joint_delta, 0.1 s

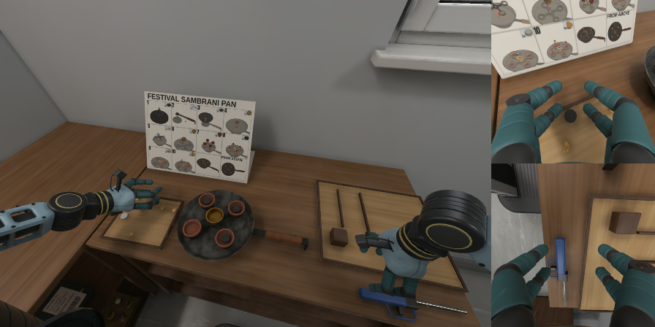R joints 53 75 -62 137 78 -91 57, 334 -246 105, 0 0 -100, 100 4 0, 66, tips 19 -41 132, 19 41 131, -19 41 131, -19 -41 131. L joints 83 105 -118 116 146 -6 15, 446 398 71, 77 -32 -56, -38 -93 0, 29, tips 19 22 131, 19 -22 132, -19 -23 131, -19 23 131. Torso joints 642. Base. Head 12 45. Camera 132 18 584, 69 15 -71, 21 -98 0

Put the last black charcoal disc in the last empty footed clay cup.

R500500499500500500500501t500500500i500500500m500501500r500499500 L596497397477503494475499i500500500m500500500r500500500 B500500500
